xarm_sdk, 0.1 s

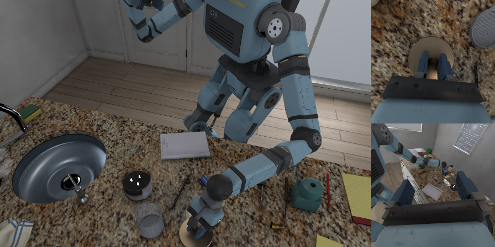R 447 -61 483, -15 99 -7, 91 17 38, 94. L 626 645 35, 50 14 -86, 26 -97 0, 23. Camera 820 933 834, -34 -64 -69, -88 47 0
right.set_servo_cartesian([447.4, -60.6, 482.7, 100.4, -67.2, 179.2])
right.set_gripper_position(850)
left.set_servo_cartesian([626.3, 644.7, 35.5, -179.7, -31.2, 14.7])
left.set_gripper_position(207)

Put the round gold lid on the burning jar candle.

right.set_servo_cartesian([447.4, -60.5, 482.9, 100.4, -67.2, 179.2])
left.set_servo_cartesian([626.3, 644.7, 41.5, -179.6, -31.2, 14.7])
left.set_gripper_position(2)
